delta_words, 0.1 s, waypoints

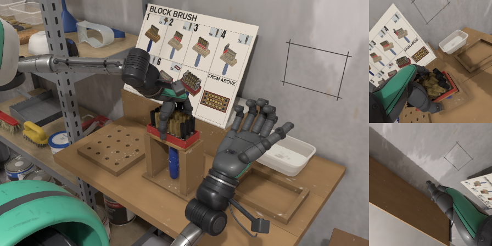R 123 326 577, 6 -100 6, 63 9 77, 0, tips 64 96 79, 23 80 105, 5 84 111, -13 78 106, -32 69 91. L -29 508 801, 0 100 0, -62 0 -78, 79, tips 15 0 124, 21 -94 125, 4 -94 125, -13 -95 121, -28 -98 105. Base. Camera 692, -1 53 85, 100 1 0

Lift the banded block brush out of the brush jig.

R away 1t500500501i500500500m500500500r500500500l500500500 L down 8 near 1 tipaway 0 close 8t500497500i500502500m500502500r500503500l500503502 B500500500
